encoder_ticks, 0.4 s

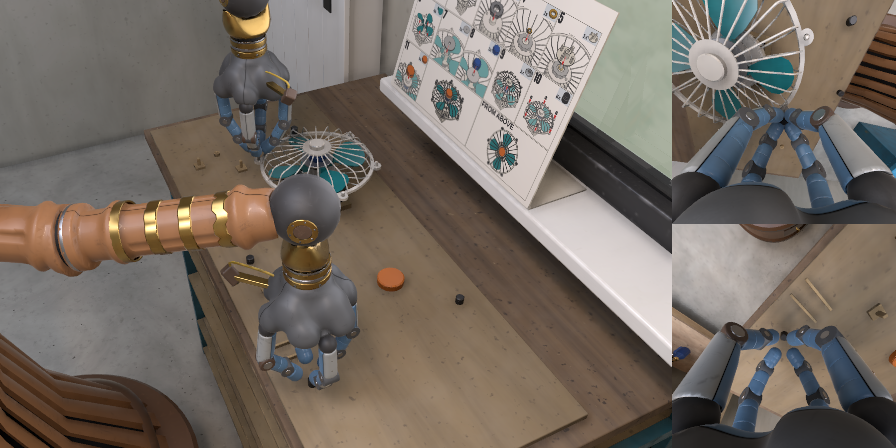R joints 64 -13 -39 111 -9 -100 -27, 448 -345 58, 0 0 -100, 100 0 0, 23, tips 0 -23 177, 19 0 177, 0 20 177, -19 0 177. L joints 38 70 -119 107 -119 71 -41, 537 95 138, 0 0 -100, -52 -86 0, 9, tips 0 15 180, 15 0 180, 0 -14 180, -15 0 180. Torso joints 573. Base. Camera 230 -881 819, 33 68 -65, 90 -43 0
2776,1894,1599,3310,1949,910,1740,23,0,-23,177,19,0,177,0,20,177,-19,0,177,2478,2843,698,3267,691,2852,1577,9,0,15,180,15,0,180,0,-14,180,-15,0,180,573,0,0,2048

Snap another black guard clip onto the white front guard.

2776,1895,1599,3310,1949,910,1741,20,0,-22,177,18,0,177,0,18,177,-18,0,177,2477,2842,696,3261,692,2849,1571,0,1,10,177,7,0,176,0,-6,177,-7,0,176,573,0,0,2048
